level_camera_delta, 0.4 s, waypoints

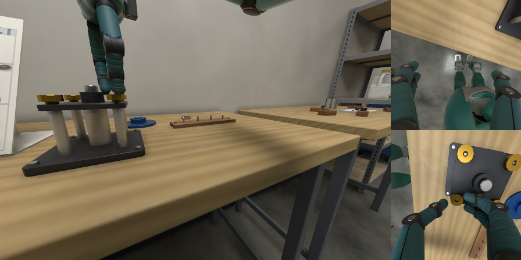R -131 -18 223, 0 100 0, -61 0 80, 28, tips 0 -23 146, 12 22 147, -12 22 147. L -264 -76 -13, 0 100 0, 76 0 65, 126, tips 0 75 145, 12 -74 147, -12 -74 147. Base. Camera 102, 0 26 97, 100 0 0

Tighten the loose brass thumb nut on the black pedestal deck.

R500508502499390500501t500499500i500500500m500500500 L500500500 B500500500
